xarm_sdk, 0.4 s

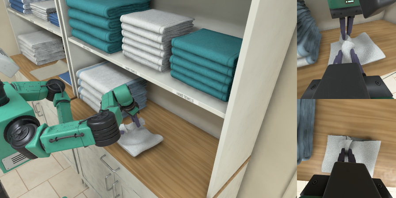R 547 -177 72, 34 1 -94, 1 -100 -1, 10. L 457 -155 69, 89 -21 -40, -23 -97 0, 26. Camera -37 -865 810, 58 60 -55, 72 -69 0
right.set_servo_cartesian([546.9, -177.4, 71.5, -179.4, -19.6, 0.1])
right.set_gripper_position(102)
left.set_servo_cartesian([457.3, -154.9, 69.0, 179.5, -66.2, -12.9])
left.set_gripper_position(274)

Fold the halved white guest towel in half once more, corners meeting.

right.set_servo_cartesian([558.0, -181.3, 71.5, -179.7, -21.2, 0.3])
right.set_gripper_position(61)
left.set_servo_cartesian([447.6, -155.0, 68.1, 179.6, -66.3, -12.9])
left.set_gripper_position(273)
